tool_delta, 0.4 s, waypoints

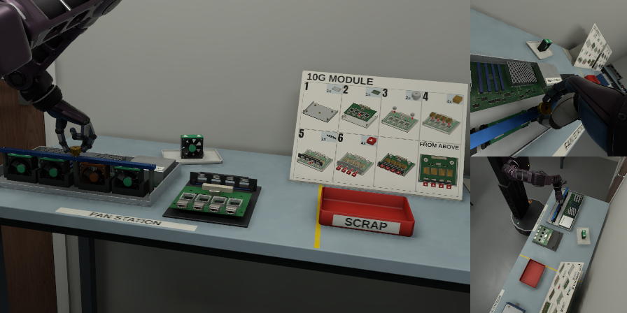R -346 348 1066, 0 100 0, 90 0 44, 23, tips 13 22 105, 20 57 105, 5 57 105, -8 34 55, -18 33 50. Base. Camera 447, 2 31 95, 100 -5 0

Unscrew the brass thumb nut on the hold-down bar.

R500499500500500434481t502522493i499490497m499489496r499500498l500500499 B500501500
